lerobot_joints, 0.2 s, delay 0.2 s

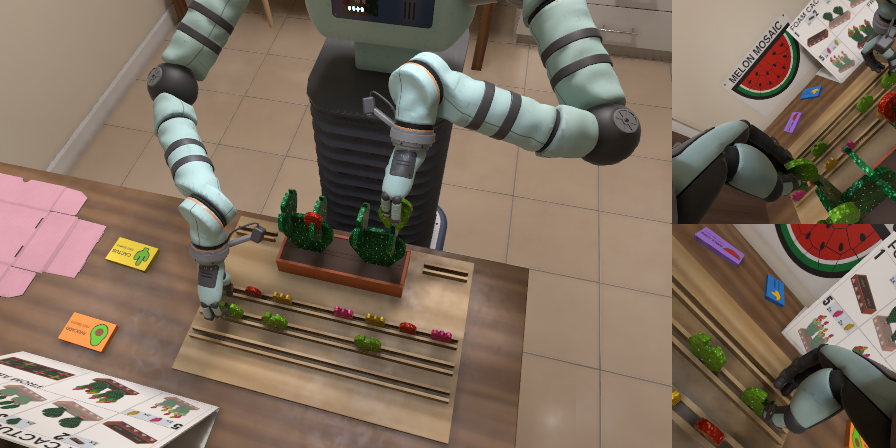R joints 50 34 -49 75 59 -77 67, 576 -176 87, -14 0 -99, 99 0 -14, 21, tips 12 23 104, 18 56 105, 4 56 106. L joints 58 44 -51 128 84 -128 124, 424 101 263, 0 -1 -100, -100 -1 0, 4, tips 13 -30 104, 18 -46 105, 3 -49 105. Torso joints 322. Base. Camera 899 179 934, -53 -20 -83, -27 96 -6
{"right_j1.pos": 49.7, "right_j2.pos": 34.4, "right_j3.pos": -49.2, "right_j4.pos": 75.1, "right_j5.pos": 58.7, "right_j6.pos": -77.5, "right_j7.pos": 67.3, "right_grip.pos": 26, "right_thumb_x.pos": 12.3, "right_thumb_y.pos": 22.7, "right_thumb_z.pos": 104.3, "right_index_x.pos": 17.5, "right_index_y.pos": 56.0, "right_index_z.pos": 105.4, "right_middle_x.pos": 3.8, "right_middle_y.pos": 56.3, "right_middle_z.pos": 105.5, "left_j1.pos": 58.1, "left_j2.pos": 44.1, "left_j3.pos": -51.4, "left_j4.pos": 128.4, "left_j5.pos": 83.8, "left_j6.pos": -127.9, "left_j7.pos": 124.2, "left_grip.pos": 5, "left_thumb_x.pos": 12.7, "left_thumb_y.pos": -30.4, "left_thumb_z.pos": 104.1, "left_index_x.pos": 18.1, "left_index_y.pos": -46.4, "left_index_z.pos": 105.3, "left_middle_x.pos": 3.4, "left_middle_y.pos": -48.5, "left_middle_z.pos": 104.6, "t1.pos": 321.7, "forward.pos": 0.0, "left.pos": 0.0, "turn_left.pos": 0.0}

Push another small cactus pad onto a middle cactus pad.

{"right_j1.pos": 48.8, "right_j2.pos": 32.9, "right_j3.pos": -49.9, "right_j4.pos": 72.0, "right_j5.pos": 56.3, "right_j6.pos": -73.9, "right_j7.pos": 65.7, "right_grip.pos": 24, "right_thumb_x.pos": 12.4, "right_thumb_y.pos": 24.2, "right_thumb_z.pos": 104.3, "right_index_x.pos": 17.5, "right_index_y.pos": 54.5, "right_index_z.pos": 105.4, "right_middle_x.pos": 3.8, "right_middle_y.pos": 54.8, "right_middle_z.pos": 105.5, "left_j1.pos": 58.9, "left_j2.pos": 43.8, "left_j3.pos": -52.7, "left_j4.pos": 127.3, "left_j5.pos": 86.0, "left_j6.pos": -129.9, "left_j7.pos": 131.1, "left_grip.pos": 0, "left_thumb_x.pos": 13.4, "left_thumb_y.pos": -34.0, "left_thumb_z.pos": 103.2, "left_index_x.pos": 17.6, "left_index_y.pos": -44.4, "left_index_z.pos": 104.7, "left_middle_x.pos": 3.4, "left_middle_y.pos": -48.5, "left_middle_z.pos": 104.8, "t1.pos": 321.7, "forward.pos": 0.2, "left.pos": 0.1, "turn_left.pos": 0.0}
